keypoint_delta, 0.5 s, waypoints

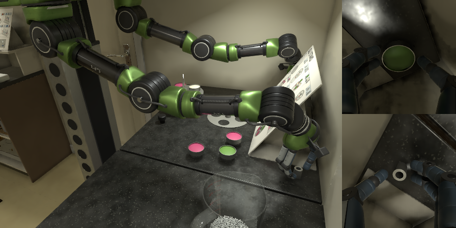R 324 466 487, 14 99 0, -96 14 -26, 35, tips 0 -27 145, 12 26 146, -12 26 147. L 534 455 960, 7 99 -8, 88 -3 47, 59, tips 0 39 145, 12 -37 146, -12 -38 146. Base. Camera 1353, -4 48 88, 100 7 0

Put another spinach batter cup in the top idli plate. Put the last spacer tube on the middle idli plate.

R500499500486503495516498503t500508500i500492500m500490500 L500500500486501492515500508t500492500i500508500m500509500 B500500500
